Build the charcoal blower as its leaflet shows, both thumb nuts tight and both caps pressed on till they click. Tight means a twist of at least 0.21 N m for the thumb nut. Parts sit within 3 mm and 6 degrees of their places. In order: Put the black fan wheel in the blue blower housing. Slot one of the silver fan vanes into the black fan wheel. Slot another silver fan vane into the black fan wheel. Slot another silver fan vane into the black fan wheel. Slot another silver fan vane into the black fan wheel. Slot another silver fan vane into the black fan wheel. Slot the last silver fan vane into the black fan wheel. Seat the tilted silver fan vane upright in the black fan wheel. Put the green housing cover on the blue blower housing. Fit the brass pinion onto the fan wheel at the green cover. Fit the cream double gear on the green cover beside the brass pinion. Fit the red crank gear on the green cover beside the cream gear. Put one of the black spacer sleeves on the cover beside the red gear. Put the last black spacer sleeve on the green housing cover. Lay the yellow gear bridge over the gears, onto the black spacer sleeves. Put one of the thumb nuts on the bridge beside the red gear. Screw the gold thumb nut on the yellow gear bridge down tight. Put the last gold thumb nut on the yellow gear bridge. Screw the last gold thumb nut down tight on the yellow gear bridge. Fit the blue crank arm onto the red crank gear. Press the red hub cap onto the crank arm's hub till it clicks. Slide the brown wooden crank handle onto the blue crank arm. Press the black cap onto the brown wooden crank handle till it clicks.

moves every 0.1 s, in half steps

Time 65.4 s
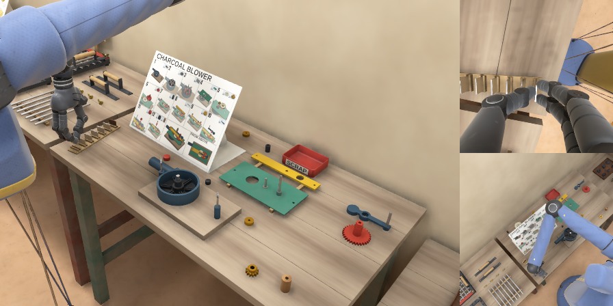C535 R375709569504600492451495413000t500489676i515510678m485509678e462575546

R499504499
R499506499
R499508499
R497508500
R497508500
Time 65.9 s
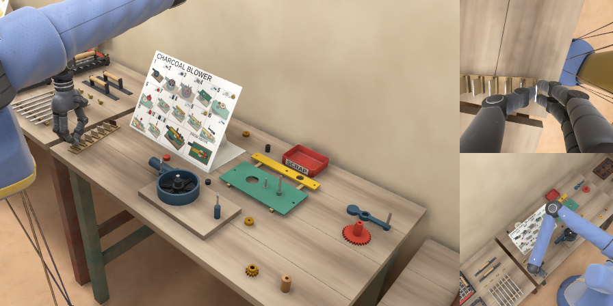C535 R375712568504600491451495413000t500489676i515510678m485509678e462576546

R497506500
R499506499
R499508499
R500508500i500495499
R500506500
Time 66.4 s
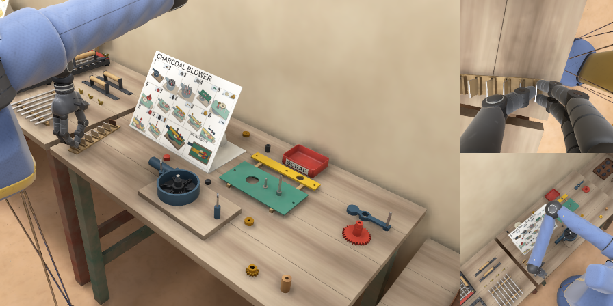C535 R375714569504600492451495413000t500489676i515510678m485509678e462578546

hold
hold
hold
Rt500504499i500497499m500497499
Rt500501500i500499500m500499500
Rt500499500i500502500m500502500
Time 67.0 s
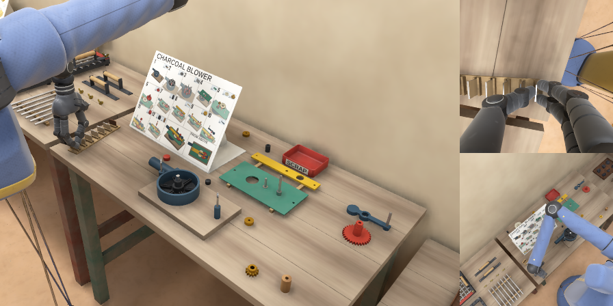C535 R375714569504600492451495413000t500488677i515510679m485510678e462578546

Rt500497500i500503500m500503500
Rt500496499i500504499m500504499
Ri500503500m500503500
Rt500499500i500503500
hold
